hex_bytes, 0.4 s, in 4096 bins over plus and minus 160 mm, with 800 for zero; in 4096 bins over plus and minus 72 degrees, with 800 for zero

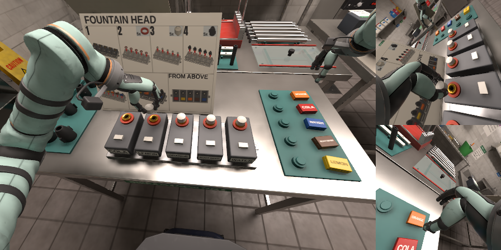R 415 288 417, 0 100 0, 35 0 94, 59, tips 13 3 105, 18 75 105, 4 75 105. L -115 291 274, 0 100 0, -85 0 -52, 18, tips 13 -24 104, 17 -54 105, 3 -55 105. Base. Head 5 37. Camera 404, -2 81 59, 100 3 0

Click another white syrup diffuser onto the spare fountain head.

80080080080080080043A80080080080080080080080080082A7E3863800800800F6680082880A8077E87FE8087F3808800800800800800
